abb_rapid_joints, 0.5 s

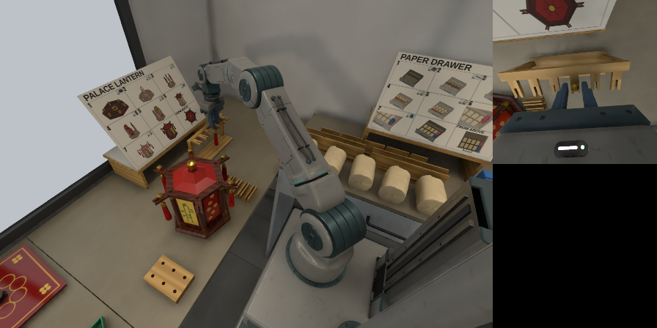R joints 32 54 3 57 -2 70 -29, 636 -342 948, 0 0 -100, -1 -100 0, 25. Torso joints 513. Base. Camera 101 339 1525, 34 -63 -70, -87 -49 1
MoveAbsJ [32.1,53.7,2.9,56.8,-2.3,69.7,-29.2], vmax, fine, tool0;
g_MoveTo 25.5;
Set_torso [512.8];
Set_base [0.0,0.0,0.0];

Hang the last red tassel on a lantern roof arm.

MoveAbsJ [32.1,53.8,2.9,56.9,-2.3,69.3,-29.2], vmax, fine, tool0;
g_MoveTo 17.5;
Set_base [0.1,0.0,0.0];
